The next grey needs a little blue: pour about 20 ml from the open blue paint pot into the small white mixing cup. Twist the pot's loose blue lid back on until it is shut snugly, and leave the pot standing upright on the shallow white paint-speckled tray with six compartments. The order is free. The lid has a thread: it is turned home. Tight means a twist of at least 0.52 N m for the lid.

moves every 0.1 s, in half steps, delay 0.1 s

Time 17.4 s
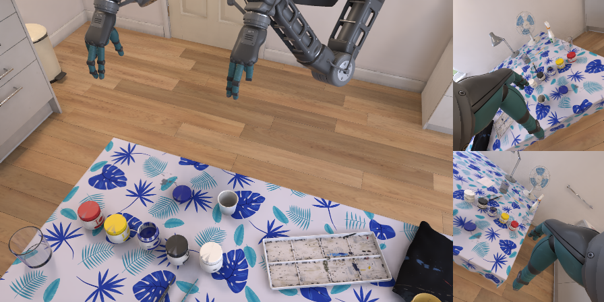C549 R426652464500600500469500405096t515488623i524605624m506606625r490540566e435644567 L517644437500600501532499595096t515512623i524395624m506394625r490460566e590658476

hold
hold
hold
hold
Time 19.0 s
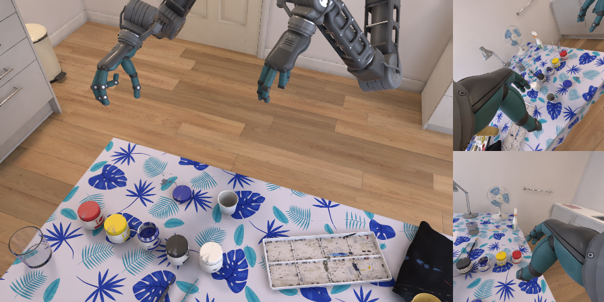C549 R444655424514583445417480449072t515504624i524591625m506590625r490540566e464667542 L543638422500600500563500578080t515501624i524406626m506406625r490460566e623651460

R547512406461546477500e596518431 L567484459500526500500
R547514406461546477500e564498433 L567484459500528500500
R547512406462546479500e539482430 L566484460502526499500
R544512408464546478500e525470423 L558484464500524500500
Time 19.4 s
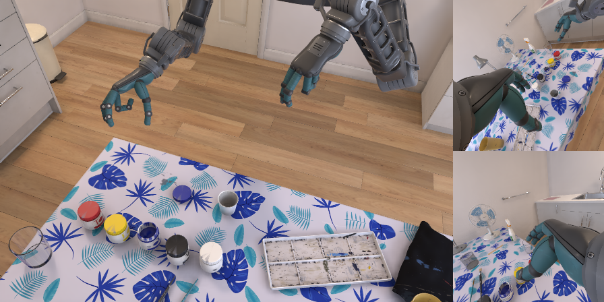C549 R454657404504562422402486484072t515503624i524590625m506590625r490540566e479668527 L557634413500600500577500564080t515501624i524406626m506406625r490460566e633648459

R544510414465542479500e520462420 L552486469500520500500
R533506435472532484500e511462434 L538490477499516498500
R520504458481522489500e506470454 L524494486499510498500
R508502481491512495500e501482476 L511498494500504500500
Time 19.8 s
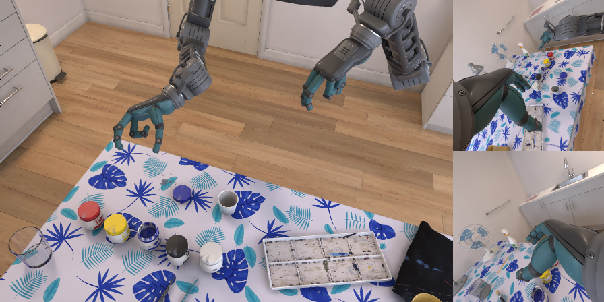C549 R461658387489544411401498512072t515503624i524590625m506590625r490540566e482660513 L567631407500600499585500553080t515501624i524406626m506406625r490460566e638646459

hold
hold
hold
R500502500
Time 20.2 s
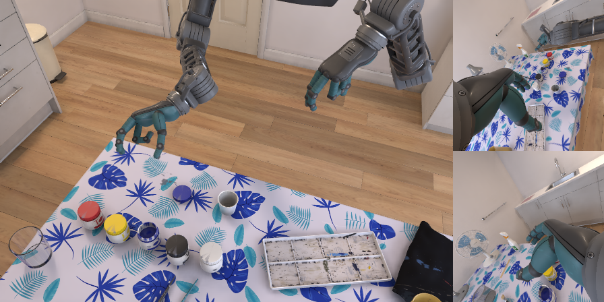C549 R462658386486542410401500515072t515503624i524590625m506590625r490540566e482659512 L567631407500600500585500552080t515501624i524406626m506406625r490460566e638646459

R500506500 L500506500
R500516500e500516500 L500516500e500514500
R500526500e500528500 L500526500e499528498
R500536500e500540500 L498536501e497538497
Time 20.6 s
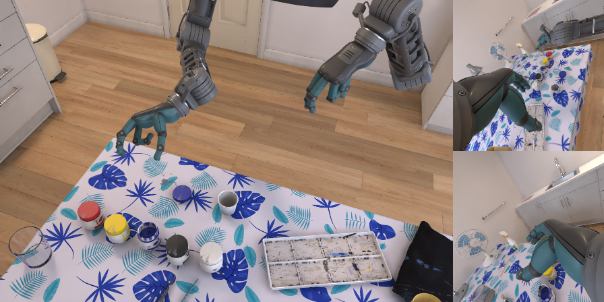C549 R462661386486542410401500515072t515503624i524590625m506590625r490540566e482662512 L567635407500600500585500552080t515501624i524406626m506406625r490460566e638649459

R500542500e500542500 L500544500e500542500
R500552500e501546502 L500554500e503548503
R500556500e501546502 L500554500e501548504
R500550500e501544502 L500548500e501546502
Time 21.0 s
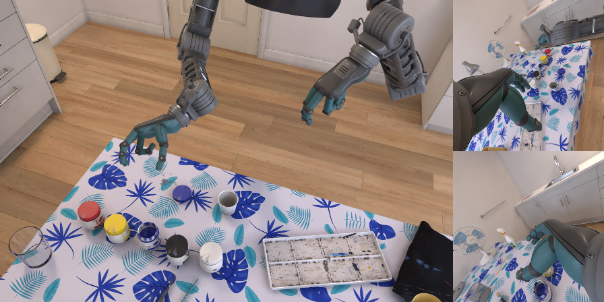C549 R462671386486542410401500515072t515503624i524590625m506590625r490540566e482672512 L567645407500600500585500552080t515501624i524406626m506406625r490460566e638658460

R500544500e500544500 L500542500e500542500
R500542500e500544500 L500542500e500542500
R500544500e500544500 L500544500e500544500
R500542500e500544500 L500542500e499542498
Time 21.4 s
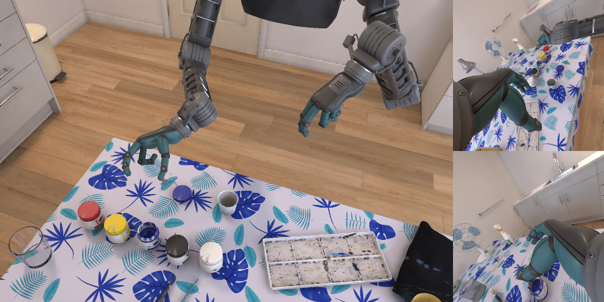C549 R462681386486542410401500515072t515503624i524590625m506590625r490540566e482681513 L567654407500600500585500552080t515501624i524406626m506406625r490460566e639668460

R500542500e500544500 L500542500e499542498
R500542500e500544500 L500544500e500544500
R500544500e500544500 L500546500e500544500
R500546500e500544500 L500544500e500544500
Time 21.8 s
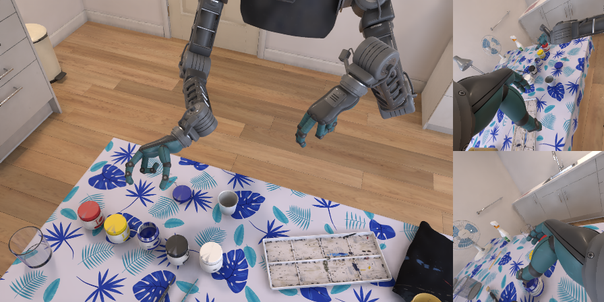C549 R462690386486542410401500515072t515503624i524590625m506590625r490540566e482690513 L567664407500600500585500552080t515501624i524406626m506406625r490460566e639677460

R500544500e500544500 L500542500e499542498
R500542500e500544500 L500542500e499542498
R500544500e500544500 L500544500e499544498
R500544500e500544500 L500544500e499544498
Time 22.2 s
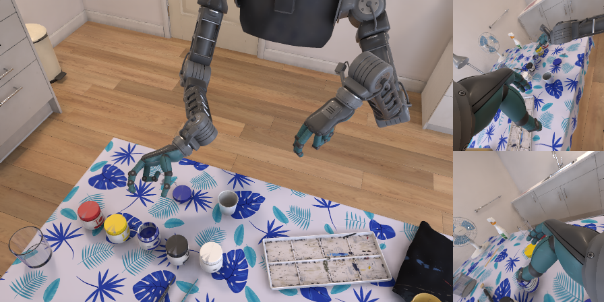C549 R462698386486542410401500515072t515503624i524590625m506590625r490540566e482697513 L567671407500600500585500552080t515501624i524406626m506406625r490460566e639684460

R500544500e500544500 L500544500e499544498
R500542500e500544500 L500542500e499542498
R500540500e500544500 L500542500e499542498
R500536500e499542498 L500536500e496540495
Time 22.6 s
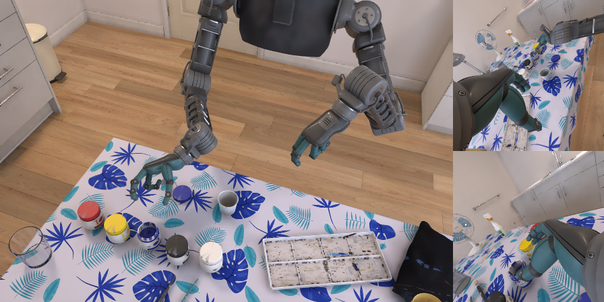C549 R462707386486542410401500515072t515503624i524590625m506590625r490540566e482706512 L567681407500600500585500552080t515501624i524406626m506406625r490460566e638693460

R500526500e499536498 L500526500e495532494
R500514500e499520498 L500514500
hold
hold
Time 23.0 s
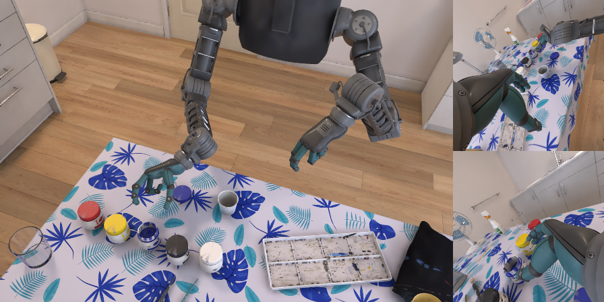C549 R462712386486542410401500515072t515503624i524590625m506590625r490540566e482713512 L567685407500600500585500552080t515501624i524406626m506406625r490460566e638700459

hold
hold
hold
R501506494
R500512487e491490492
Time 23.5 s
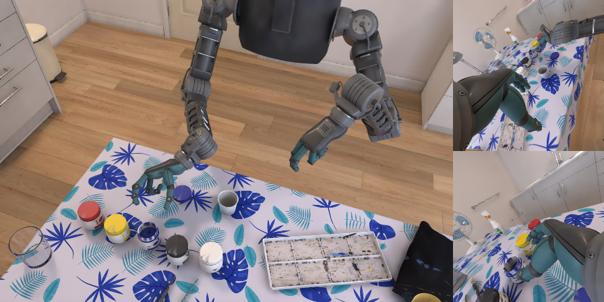C549 R462712385486542410401500515072t515503624i524590625m506590625r490540566e482713512 L567685407500600500585500552080t515501624i524406626m506406625r490460566e638700459

R500524477e486482483
R498534468e495480478
R501538463e509480472
R503538462500498497500e515478470
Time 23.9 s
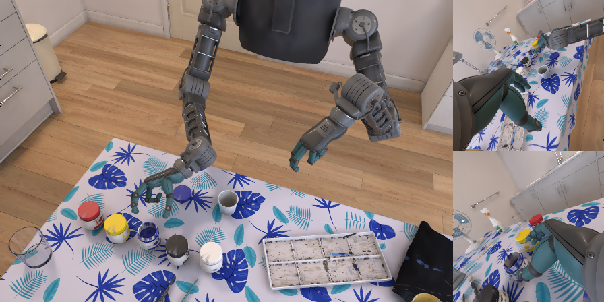C549 R462718379486542410401500515072t515503624i524590625m506590625r490540566e481709507 L567685407500600500585500552080t515501624i524406626m506406625r490460566e638700459

R500532464
R498526466
R496520470
R496516473
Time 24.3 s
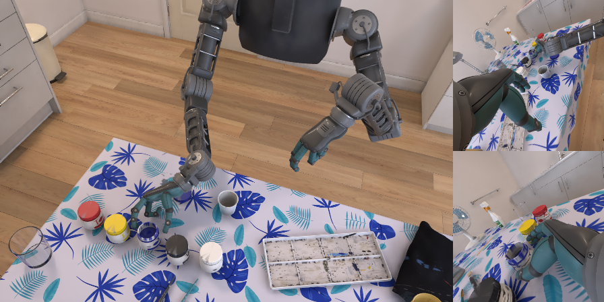C549 R461724372487542410401501514072t515503624i524590625m506590625r490540566e484704501 L567685407500600500585500552080t515501624i524406626m506406625r490460566e638700459

R497510480 L500500500
R500506487
R501504494
hold
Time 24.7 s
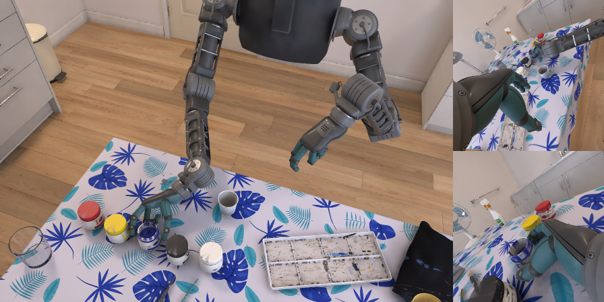C549 R461726369487542410401501514072t515503624i524590625m506590625r490540566e486700498 L567685407500600500585500552080t515501624i524406626m506406625r490460566e638700459

hold
hold
Rt500505500i500495500m501495500
hold
Rt500505500i500495500m500495500
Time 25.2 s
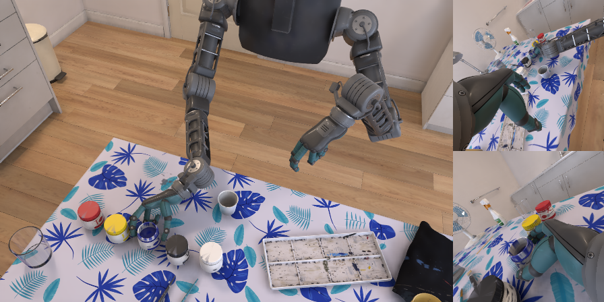C549 R461726369487542410401501514065t515507624i524587625m507587625r490540566e486700498 L567685407500600500585500552080t515501624i524406626m506406625r490460566e638700459

Rt500505500i500495500m500495500
Rt500505500i500495500m500495500
Ri500495500m500495500
Rt500499500i500495500m499500500
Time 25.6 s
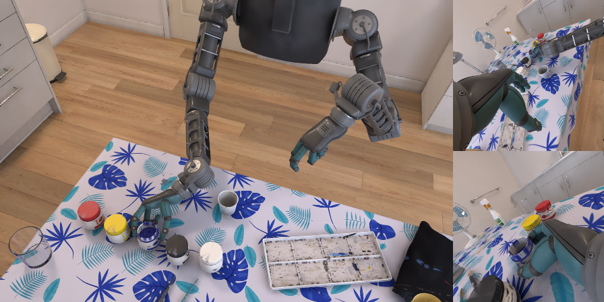C549 R461726369487542410401501514057t515509624i524581625m506582626r490540566e486700498 L567685407500600500585500552080t515501624i524406626m506406625r490460566e638700459

Ri500495500
Rt501517498i499493499m500492498r500500499
Rt502536493i499486498m500483496r500500497
Rt504548486i498479496m500478494
Rr500500497
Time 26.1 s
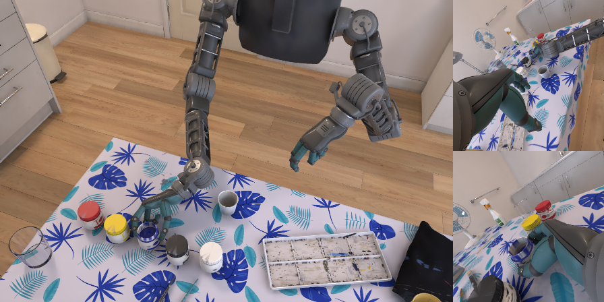C549 R461726369487542410401501514054t515512624i524579625m506581625r490540564e486700498 L567685407500600500585500552080t515501624i524406626m506406625r490460566e638700459

Rt504547485i498476495m500476493r500500497
R500492500t504546485
R500480503r500500497
R501460504
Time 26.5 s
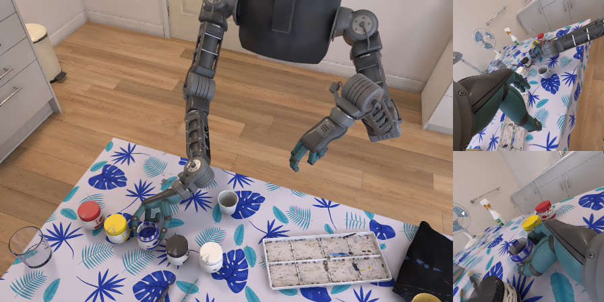C549 R461724369487542410401501514053t515512624i525579625m507581625r490540560e486701498 L567685407500600500585500552080t515501624i524406626m506406625r490460566e638700459

R501438507t505546485m499476493r500501497
R503424510501498502500
R507422515501496502500
R515434522505488503500r500501498e475510517
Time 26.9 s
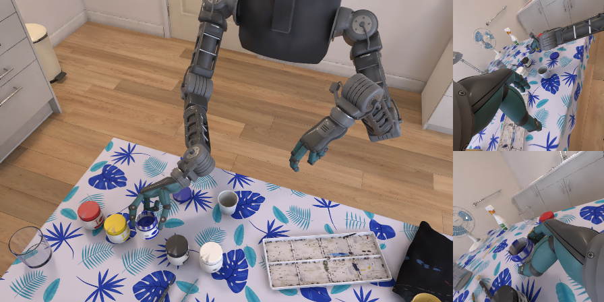C549 R462710371488543411401500513053t515512624i525579625m507581625r490541558e483702500 L567685407500600500585500552080t515501624i524406626m506406625r490460566e638700459

R527454527512478506500e456510525
R538474534518468509500e435508531
R546490538520462509500e436510536
R550496540523458510500e448510537
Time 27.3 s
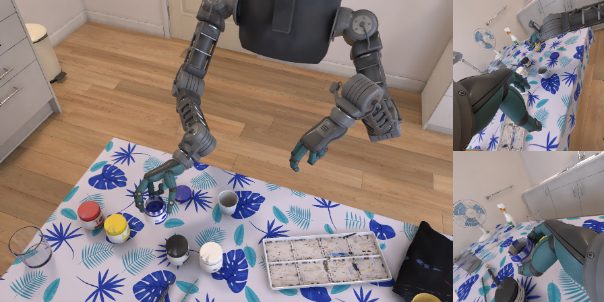C549 R470704378503553415400494493053t515512624i525579625m507581625r490542556e472704506 L567685407500600500585500552080t515501624i524406626m506406625r490460566e638700459

R553498540523456510500e458506534
R553496540523456510500t506546484r500501500e460502530
R553498540523456510500e462496523
R551496538523456510500
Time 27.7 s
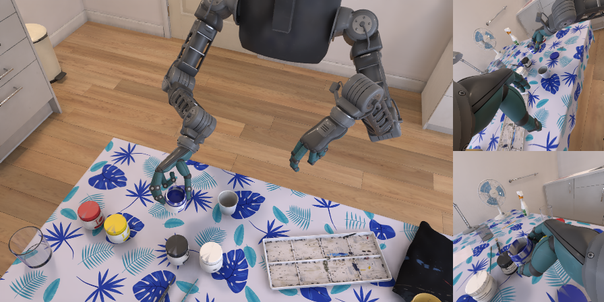C549 R481704388523567429408491461052t516513624i525579625m506581625r490543556e464705512 L567685407500600500585500552080t515501624i524406626m506406625r490460566e638700459

R551496538523456510500t504549483i497473493m499473492
R551496538523456510500
R553496537524456511500
R552496536523458510500
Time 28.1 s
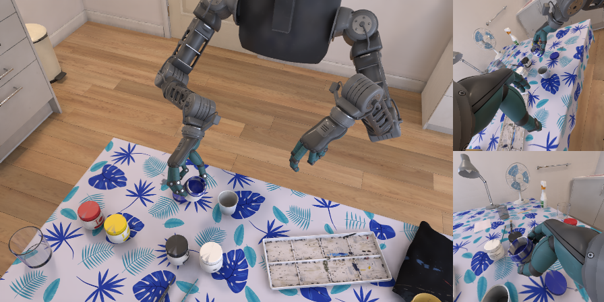C549 R493704397536580451425494434052t516512624i525579625m506580625r490543556e459702514 L567685407500600500585500552080t515501624i524406626m506406625r490460566e638700459

R549498532522460508500
R540500527518468506500
R526502520512478506500
R514502512507488502500
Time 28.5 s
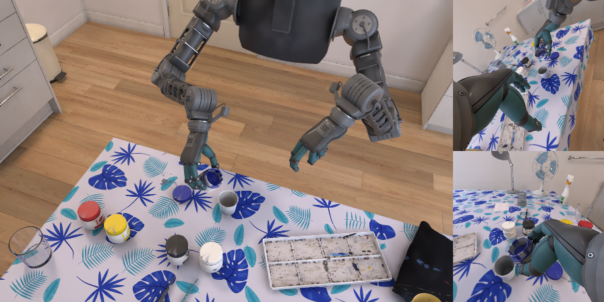C549 R501704403541586470441499419052t516512624i525579625m506580625r490543556e457700513 L567685407500600500585500552080t515501624i524406626m506406625r490460566e638700459

hold
hold
R499498498500500500500
hold
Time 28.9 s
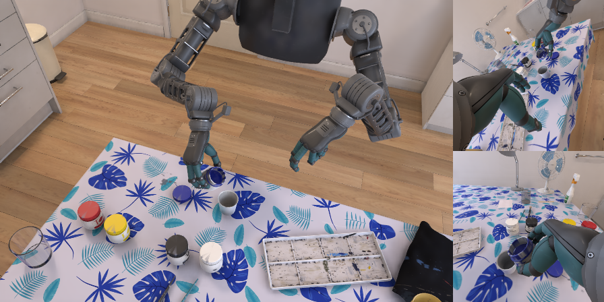C549 R502705404541587473444501417052t516512624i525579625m506580625r490543556e457699512 L567685407500600500585500552080t515501624i524406626m506406625r490460566e638700459

R500500500
hold
hold
hold
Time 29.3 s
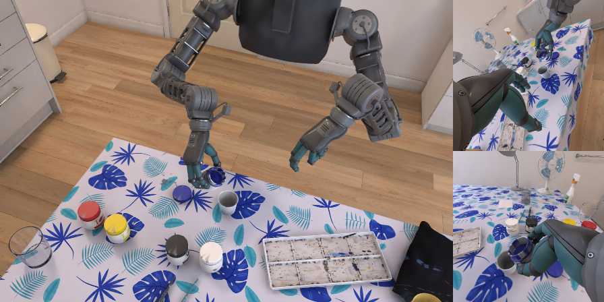C549 R502705404541587473444501417052t516512624i525579625m506580625r490543556e457699512 L567685407500600500585500552080t515501624i524406626m506406625r490460566e638700459

hold
hold
hold
hold
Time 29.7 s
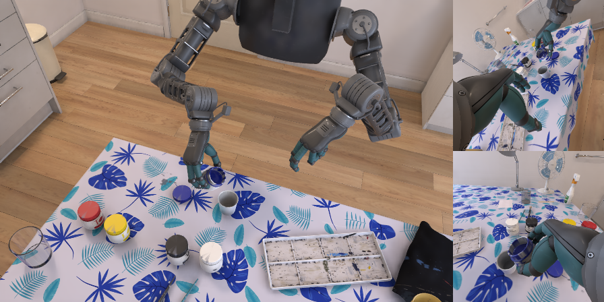C549 R502705404541587473444501417052t516512624i525579625m506580625r490543556e457699512 L567685407500600500585500552080t515501624i524406626m506406625r490460566e638700459

hold
hold
hold
hold
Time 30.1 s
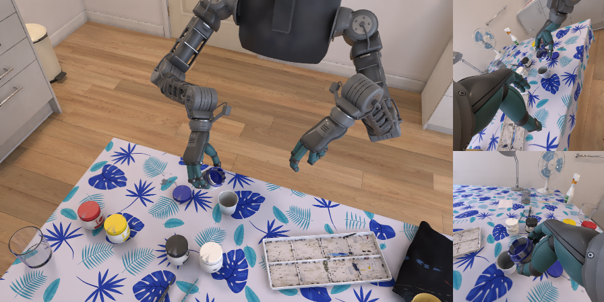C549 R502705404541587473444501417052t516512624i525579625m506580625r490543556e457699512 L567685407500600500585500552080t515501624i524406626m506406625r490460566e638700459

hold
hold
hold
hold
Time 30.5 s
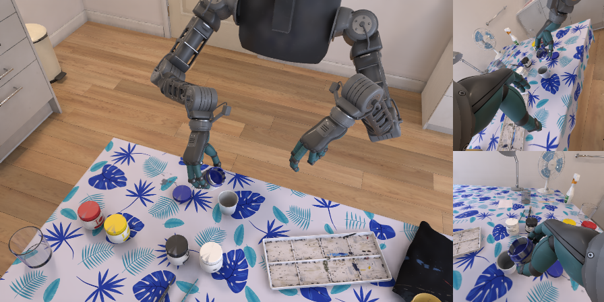C549 R502705404541587473444501417052t516512624i525579625m506580625r490543556e457699512 L567685407500600500585500552080t515501624i524406626m506406625r490460566e638700459

hold
hold
hold
hold
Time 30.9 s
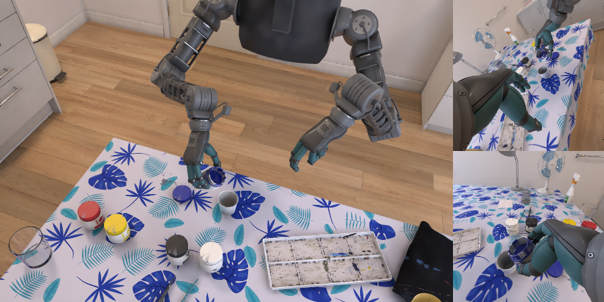C549 R502705404541587473444501417052t516512624i525579625m506580625r490543556e457699512 L567685407500600500585500552080t515501624i524406626m506406625r490460566e638700459

hold
hold
hold
hold
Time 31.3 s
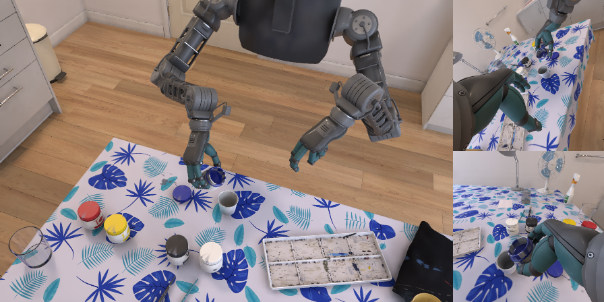C549 R502705404541587473444501417052t516512624i525579625m506580625r490543556e457699512 L567685407500600500585500552080t515501624i524406626m506406625r490460566e638700459

hold
hold
hold
hold
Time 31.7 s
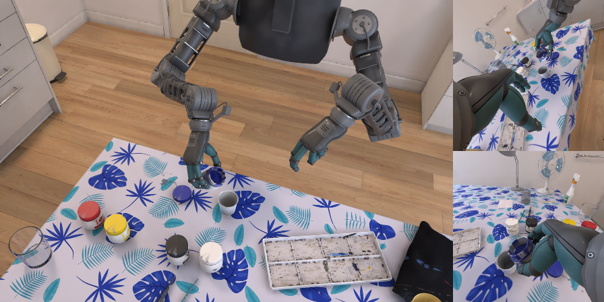C549 R502705404541587473444501417052t516512624i525579625m506580625r490543556e457699512 L567685407500600500585500552080t515501624i524406626m506406625r490460566e638700459

hold
hold
R506500495503500507500
R514502492508500514500
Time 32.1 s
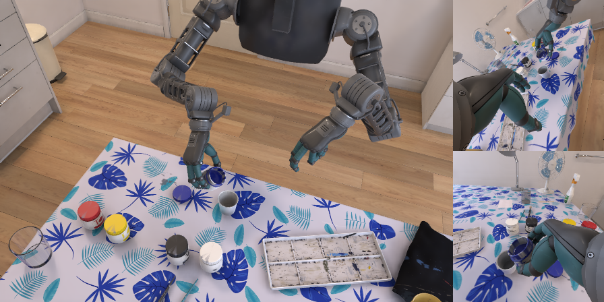C549 R502705404540588474444500417052t516512624i525579625m506580625r490543556e457699512 L567685407500600500585500552080t515501624i524406626m506406625r490460566e638700459

R523502487512498518500e517472461
R526502487516498523500
R521500488517500527500
R517500492517500527500
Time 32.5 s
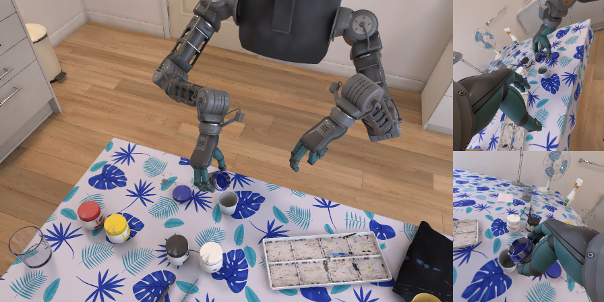C549 R506706402527595482445500417052t516512624i525579625m506580625r490543556e460694505 L567685407500600500585500552080t515501624i524406626m506406625r490460566e638700459

R511498494520500528500
R506498495520500528500
R505496496517500527500
R504498499516500526500
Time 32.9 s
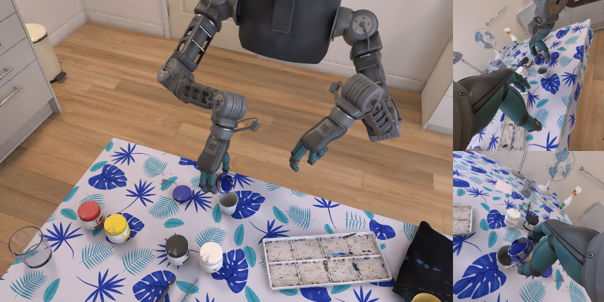C549 R507706401505600497445500417052t516512624i525579625m506580625r490543556e468686495 L567685407500600500585500552080t515501624i524406626m506406625r490460566e638700459

R504498499513500520500
R502498499510500515500
hold
R500498500
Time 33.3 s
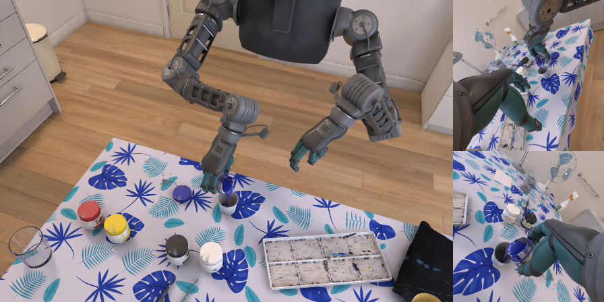C549 R507705401494600504444500417052t516512624i525579625m506580625r490543556e472682491 L567685407500600500585500552080t515501624i524406626m506406625r490460566e638700459

hold
hold
hold
hold
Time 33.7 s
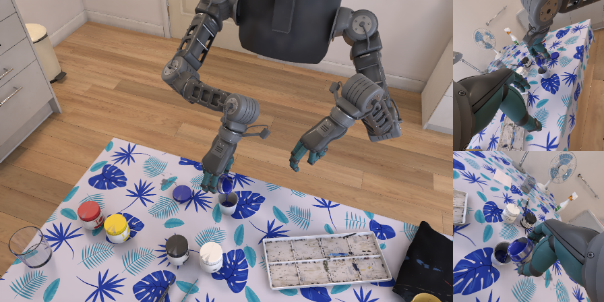C549 R507705401494600504444500417052t516512624i525579625m506580625r490543556e472682492 L567685407500600500585500552080t515501624i524406626m506406625r490460566e638700459

hold
hold
hold
hold
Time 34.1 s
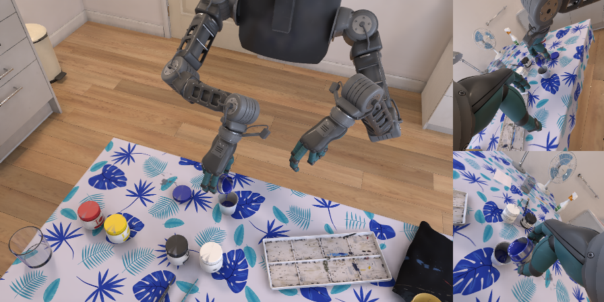C549 R507705401494600504444500417052t516512624i525579625m506580625r490543556e472682492 L567685407500600500585500552080t515501624i524406626m506406625r490460566e638700459

hold
hold
hold
hold
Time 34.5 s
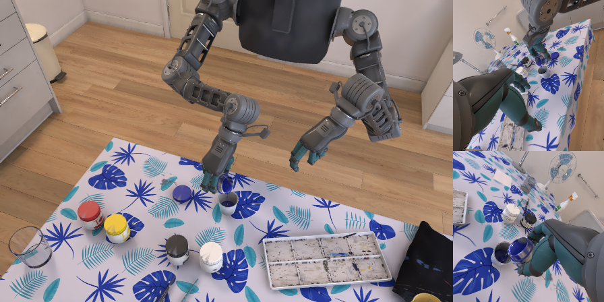C549 R507705401494600504444500417052t516512624i525579625m506580625r490543556e472682492 L567685407500600500585500552080t515501624i524406626m506406625r490460566e638700459

hold
hold
hold
hold
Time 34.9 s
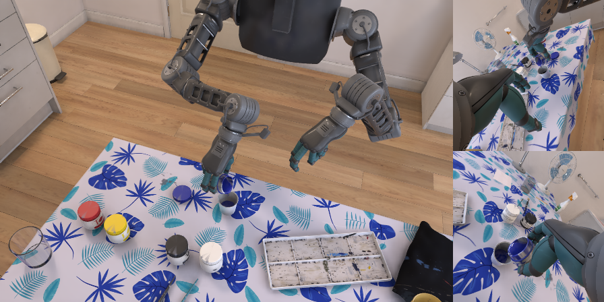C549 R507705401494600504444500417052t516512624i525579625m506580625r490543556e472682492 L567685407500600500585500552080t515501624i524406626m506406625r490460566e638700459

hold
hold
R500500500498500494500
R498500501492500486500
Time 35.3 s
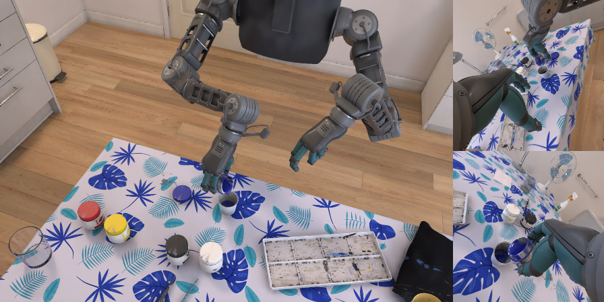C549 R507705401494600504444500417052t516512624i525579625m506580625r490543556e472682492 L567685407500600500585500552080t515501624i524406626m506406625r490460566e638700459

R496502501485500478500
R493502503480500472500
R493502503481500469500e463532537
R489500506479500468500
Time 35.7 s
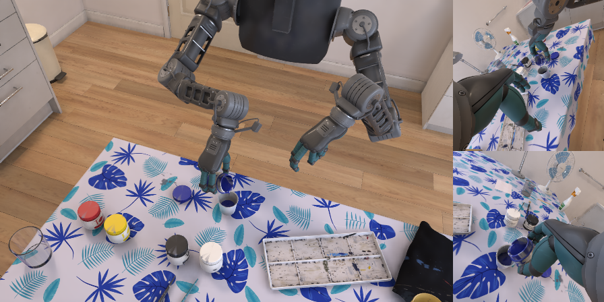C549 R507706401514599491445500417052t516512624i525579625m506580625r490543556e466689498 L567685407500600500585500552080t515501624i524406626m506406625r490460566e638700459

R482498509479500468500
R474496516481500469500
R475494517483500475500
R480494513487500480500
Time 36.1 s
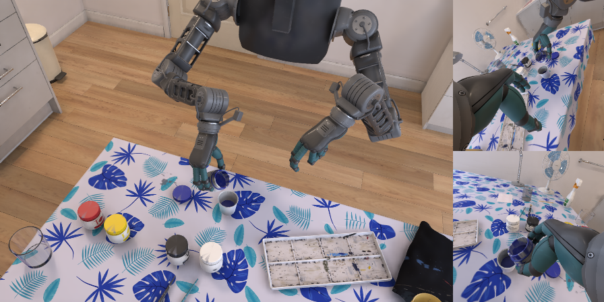C549 R504705403532592479445500417052t516512624i525579625m506580625r490543556e460695506 L567685407500600500585500552080t515501624i524406626m506406625r490460566e638700459

R489496506493500488500
R496498501
hold
R500500500
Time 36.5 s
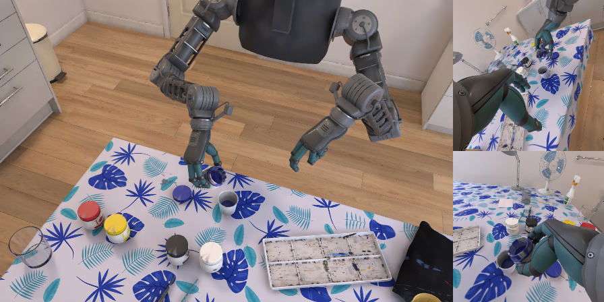C549 R502704404539589475445500417052t516512624i525579625m506580625r490543556e457698511 L567685407500600500585500552080t515501624i524406626m506406625r490460566e638700459

hold
hold
hold
hold
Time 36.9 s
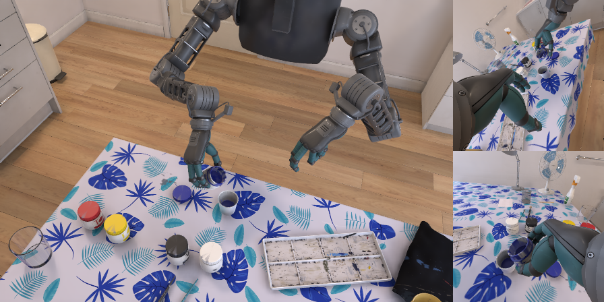C549 R502704404539589475445500417052t516512624i525579625m506580625r490543556e457698511 L567685407500600500585500552080t515501624i524406626m506406625r490460566e638700459

hold
hold
hold
hold
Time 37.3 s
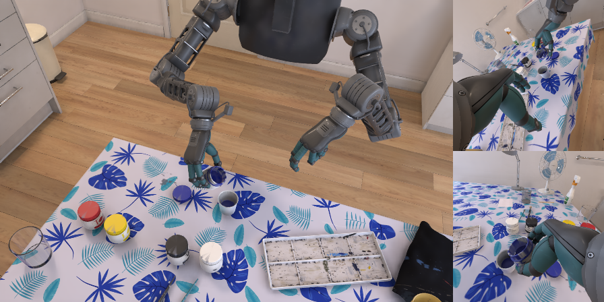C549 R502704404539589475445500417052t516512624i525579625m506580625r490543556e457698511 L567685407500600500585500552080t515501624i524406626m506406625r490460566e638700459

hold
hold
hold
hold
